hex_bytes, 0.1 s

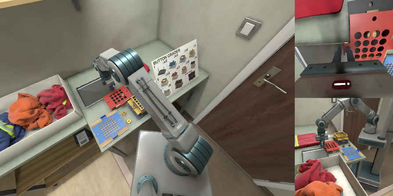R -269 656 508, 0 100 0, 62 0 -79, 16. Base. Head 6 57. Camera 703, 0 84 54, 100 0 0

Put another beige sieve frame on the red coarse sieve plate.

80280E766800800800DA2800800800800800
